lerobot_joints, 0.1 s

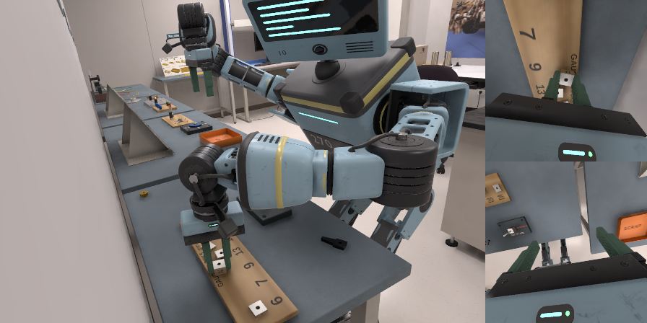R joints 156 43 -83 98 -59 115 -117, 438 -228 298, 0 -1 -100, 0 -100 1, 110. L joints 126 34 -91 77 93 -91 118, 615 222 29, 1 0 -100, 96 -27 1, 23. Torso joints 330. Base. Camera 760 687 439, -40 -84 -38, -88 46 -10
{"right_j1.pos": 156.4, "right_j2.pos": 43.0, "right_j3.pos": -83.2, "right_j4.pos": 97.6, "right_j5.pos": -58.8, "right_j6.pos": 115.4, "right_j7.pos": -116.8, "right_grip.pos": 100, "left_j1.pos": 125.8, "left_j2.pos": 33.7, "left_j3.pos": -91.4, "left_j4.pos": 77.1, "left_j5.pos": 92.6, "left_j6.pos": -90.8, "left_j7.pos": 117.9, "left_grip.pos": 21, "t1.pos": 330.3, "forward.pos": 0.0, "left.pos": 0.0, "turn_left.pos": 0.0}

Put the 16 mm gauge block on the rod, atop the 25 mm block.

{"right_j1.pos": 156.4, "right_j2.pos": 43.1, "right_j3.pos": -83.2, "right_j4.pos": 97.7, "right_j5.pos": -58.8, "right_j6.pos": 115.4, "right_j7.pos": -116.8, "right_grip.pos": 100, "left_j1.pos": 127.6, "left_j2.pos": 33.6, "left_j3.pos": -90.2, "left_j4.pos": 77.5, "left_j5.pos": 93.6, "left_j6.pos": -93.2, "left_j7.pos": 117.5, "left_grip.pos": 0, "t1.pos": 330.3, "forward.pos": -0.1, "left.pos": -0.1, "turn_left.pos": 0.0}
